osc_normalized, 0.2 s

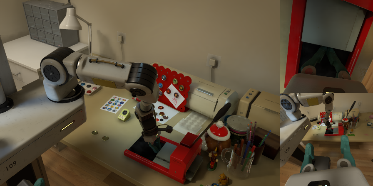R 371 -126 407, -21 95 -23, 97 24 7, 72. L 299 424 29, 37 1 -93, 2 -100 -1, 0. Camera 714 -315 875, -48 69 -54, 83 56 0

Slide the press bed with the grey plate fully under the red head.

[0.006, 0.001, -0.002, 0.000, 0.000, 0.000, -1.00, -0.051, -0.006, 0.077, 0.013, -0.013, 0.030, 1.00]
